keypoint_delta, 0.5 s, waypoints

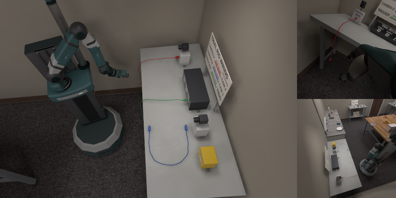R -289 1182 995, -3 95 30, 100 1 8, 33, tips 15 13 124, 15 80 125, 6 43 74. Base. Camera 2024, -5 84 54, 100 6 0

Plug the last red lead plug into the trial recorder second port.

R500527499500501501500501501t500500500i500500500m500500499 B500500500
